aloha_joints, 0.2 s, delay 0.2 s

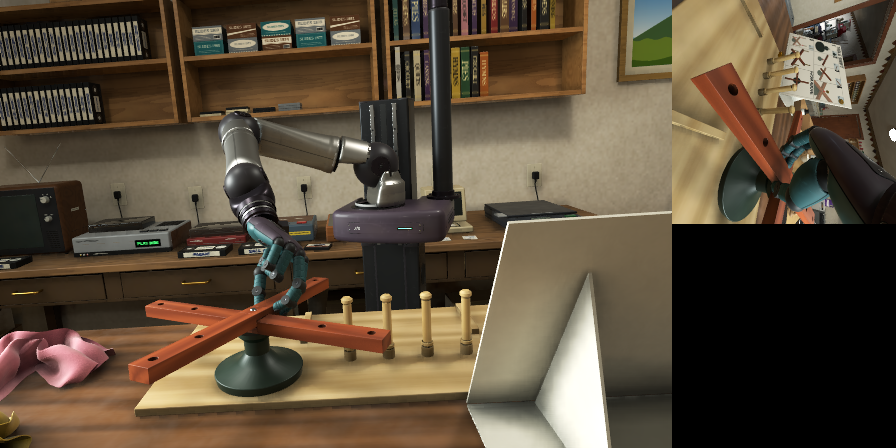R joints 63 73 76 98 -51 23 -80, 638 -22 103, 63 -7 -78, 15 99 3, 24, tips 14 27 124, 24 66 125, 6 66 125, -10 43 56, -22 42 51. Torso joints 725. Base. Camera 1226 305 348, -92 -34 -19, -33 94 -7
[1.094, 1.268, 1.328, 1.716, -0.890, 0.408, -1.402, 0.25, 0.014, 0.027, 0.124, 0.024, 0.066, 0.125, 0.006, 0.066, 0.125, -0.010, 0.043, 0.056, -0.022, 0.042, 0.051, 0.725, 0.000, 0.000, 0.000]

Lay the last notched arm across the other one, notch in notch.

[1.115, 1.280, 1.346, 1.733, -0.885, 0.397, -1.412, 0.09, 0.021, 0.063, 0.109, 0.021, 0.047, 0.119, 0.005, 0.049, 0.117, -0.010, 0.043, 0.056, -0.022, 0.042, 0.051, 0.725, 0.000, 0.000, 0.000]
